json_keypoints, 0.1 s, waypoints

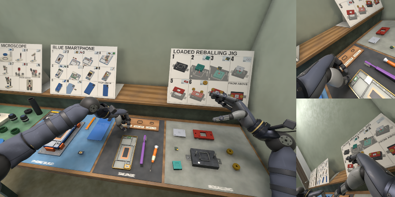R 589 -198 1008, 13 99 -6, 90 -10 42, 96, tips 15 -12 123, 21 106 124, 4 106 125, -13 107 122, -28 104 102. L 586 183 834, -12 -31 -94, -92 39 -1, 2, tips 16 -34 124, 16 -59 125, 6 -44 74, -10 -40 66, -21 -39 59. Base. Camera 138 12 1325, 82 11 -56, 14 -99 0
{"right": {"points": [573.3, -316.8, 1014.9, 536.8, -192.6, 983.5, 641.6, -203.6, 1032.0], "thumb": [15.0, -12.0, 123.1], "index": [21.1, 105.6, 124.2], "middle": [3.9, 106.2, 125.3], "ring": [-12.5, 106.7, 121.6], "little": [-28.1, 104.4, 102.2]}, "left": {"points": [600.9, 220.8, 946.8, 576.0, 187.8, 833.7, 596.3, 179.2, 833.8], "thumb": [15.5, -34.1, 123.7], "index": [16.0, -58.5, 125.0], "middle": [6.1, -43.7, 73.9], "ring": [-10.0, -40.1, 65.6], "little": [-21.3, -38.9, 59.2]}, "base": [0.0, 0.0, 0.000]}

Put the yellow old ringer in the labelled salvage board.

{"right": {"points": [573.4, -316.9, 1014.9, 536.9, -192.6, 983.4, 641.7, -203.7, 1031.9]}, "left": {"points": [550.5, 194.1, 944.5, 513.7, 175.5, 831.3, 529.0, 158.4, 831.4], "thumb": [15.4, -33.6, 124.6], "index": [15.6, -59.5, 125.9], "middle": [6.4, -43.7, 74.3], "ring": [-9.9, -40.1, 65.7], "little": [-21.5, -39.2, 60.1]}, "base": [0.7, 0.0, 0.000]}
